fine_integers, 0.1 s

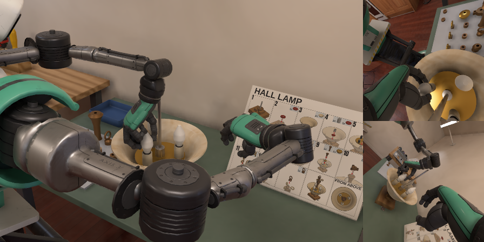R 490 -338 992, 34 47 -81, 0 87 50, 28, tips 15 25 124, 24 68 125, 6 69 125, -10 40 66, -21 39 60. L 436 -74 919, 28 -18 -94, 79 -51 33, 29, tips 17 -27 124, 25 -69 126, 7 -72 125, -10 -43 56, -22 -42 51. Base. Camera -201 -813 1504, 64 61 -47, 69 -72 1
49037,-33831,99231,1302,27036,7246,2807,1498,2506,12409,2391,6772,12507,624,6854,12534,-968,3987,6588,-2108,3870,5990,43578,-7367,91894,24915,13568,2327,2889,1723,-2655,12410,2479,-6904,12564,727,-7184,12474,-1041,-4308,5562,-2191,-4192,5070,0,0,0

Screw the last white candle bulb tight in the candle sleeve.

49035,-33968,99187,1305,27031,7268,2847,1508,2489,12411,2388,6729,12502,623,6861,12533,-972,3987,6576,-2084,3863,5995,43586,-8108,91880,24826,13501,2307,1361,1018,-3742,12101,2324,-6146,12444,629,-6298,12270,-1065,-4342,5542,-2149,-4187,5065,12,9,3
